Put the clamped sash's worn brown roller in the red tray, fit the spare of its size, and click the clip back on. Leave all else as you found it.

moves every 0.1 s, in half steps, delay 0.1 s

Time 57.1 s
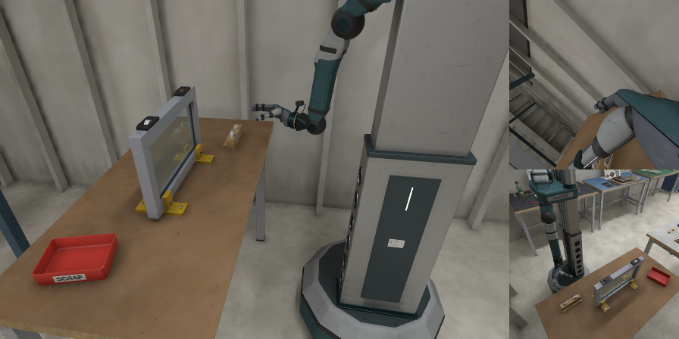C532 R500620551400500491491500600096t515488623i521606624m504606625e568537517

B500500451
R500500500 B500500456
B500500461
B500500466
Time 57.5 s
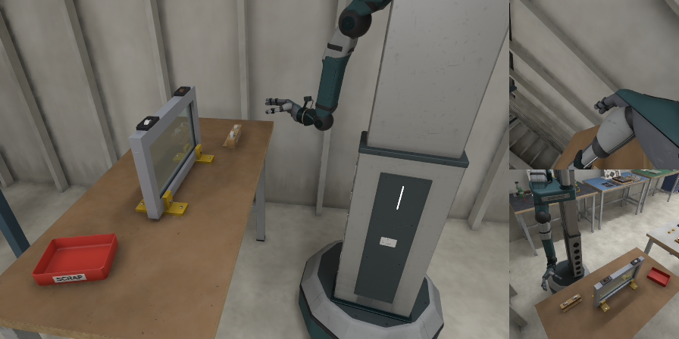C532 R512620567400500505505500600096t515488623i521606624m504606625e575537523

B500500471
R500500500 B500500476
B500500482
R499500498 B500500488
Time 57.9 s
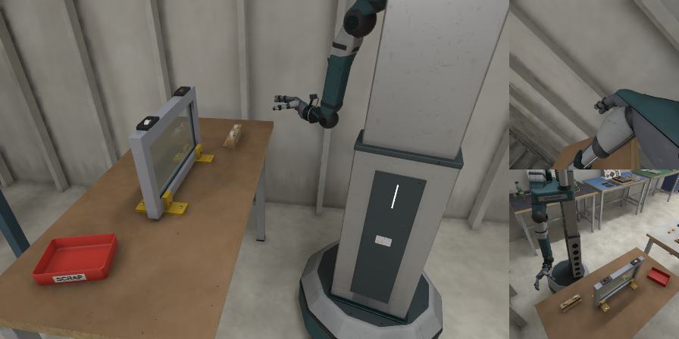C532 R520620575401500514514500599096t515488623i521606624m504606625e580537527

B500500493
hold
hold
hold
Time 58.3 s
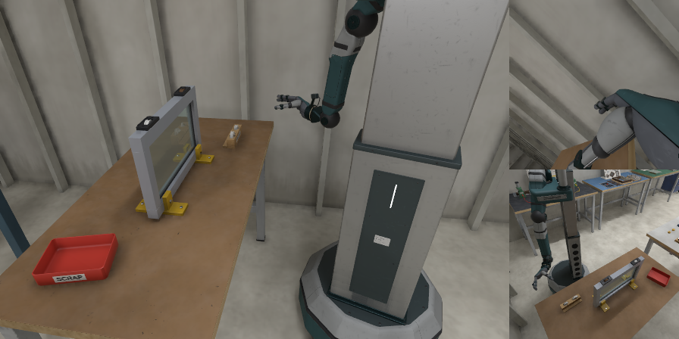C532 R521620576401500515515500599096t515488623i521606624m504606625e581537527

Rm500499500
Ri498500500m500488501
Ri496500500m500457488
Ri495500500m501442464
Rm502457455
Ri498500500m502481466
